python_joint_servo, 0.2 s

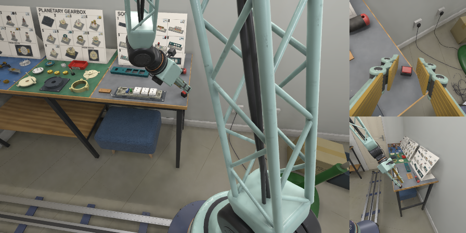R joints -14 26 132 -72 39 -34, 636 -58 66, 24 -56 -79, -92 -39 0, 42. Torso joints 18. Base. Camera 53 186 591, 61 -20 -77, -32 -95 0
arm.servo_j([-0.246, 0.460, 2.310, -1.250, 0.687, -0.601])
arm.gripper.move(0.042)
torso.move(0.018)
base.move(0.000, 0.000, 0.000)

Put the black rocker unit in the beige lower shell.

arm.servo_j([-0.246, 0.471, 2.312, -1.265, 0.684, -0.583])
